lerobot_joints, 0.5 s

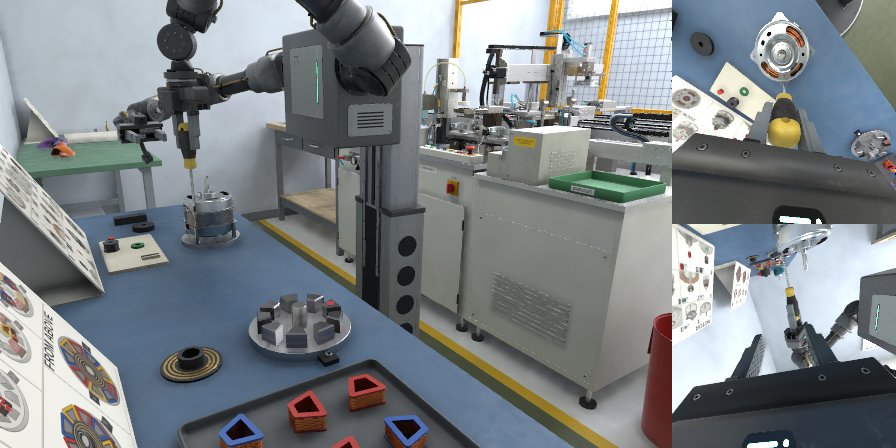R joints 72 53 -88 97 -13 55 64, 505 -152 240, -17 98 -6, -98 -17 0, 55. L joints 133 5 -125 114 -46 28 -129, 444 68 248, 0 0 -100, -56 83 0, 32. Torso joints 794. Base. Camera 595 1175 390, -40 -87 -30, -91 42 -1
{"right_j1.pos": 72.3, "right_j2.pos": 53.3, "right_j3.pos": -88.0, "right_j4.pos": 96.6, "right_j5.pos": -12.9, "right_j6.pos": 54.7, "right_j7.pos": 63.7, "right_grip.pos": 50, "left_j1.pos": 132.6, "left_j2.pos": 5.1, "left_j3.pos": -124.8, "left_j4.pos": 114.3, "left_j5.pos": -46.0, "left_j6.pos": 27.7, "left_j7.pos": -129.2, "left_grip.pos": 29, "t1.pos": 794.0, "forward.pos": 0.0, "left.pos": 0.0, "turn_left.pos": 0.0}

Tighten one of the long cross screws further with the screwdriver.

{"right_j1.pos": 72.4, "right_j2.pos": 53.4, "right_j3.pos": -87.9, "right_j4.pos": 96.7, "right_j5.pos": -13.0, "right_j6.pos": 54.6, "right_j7.pos": 63.8, "right_grip.pos": 50, "left_j1.pos": 133.3, "left_j2.pos": 5.3, "left_j3.pos": -124.4, "left_j4.pos": 114.7, "left_j5.pos": -46.3, "left_j6.pos": 27.8, "left_j7.pos": -121.6, "left_grip.pos": 0, "t1.pos": 793.2, "forward.pos": 0.1, "left.pos": 0.0, "turn_left.pos": 0.0}
